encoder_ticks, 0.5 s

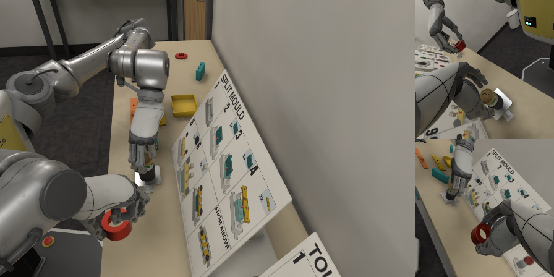R joints 112 78 -82 127 -76 56 -149, 430 -100 154, 0 0 -100, 71 71 0, 44, tips 13 18 134, 26 79 135, 7 79 135, -12 47 60. L joints 70 77 -41 142 117 -63 -7, 412 139 82, -1 0 -100, 0 100 0, 61, tips 12 -12 134, 26 -89 135, 7 -90 135, -11 -43 71. Torso joints 475. Camera 602 -385 625, -4 75 -66, 100 8 4
3326,2938,1121,3488,1179,2690,354,44,13,18,134,26,79,135,7,79,135,-12,47,60,2844,2928,1584,3666,3377,1328,1963,61,12,-12,134,26,-89,135,7,-90,135,-11,-43,71,475

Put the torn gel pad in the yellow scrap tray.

3327,2938,1121,3488,1179,2690,354,29,14,41,130,25,67,133,7,69,132,-11,46,60,2840,2926,1581,3667,3369,1330,1963,53,13,-17,134,26,-84,135,7,-85,135,-11,-43,71,475
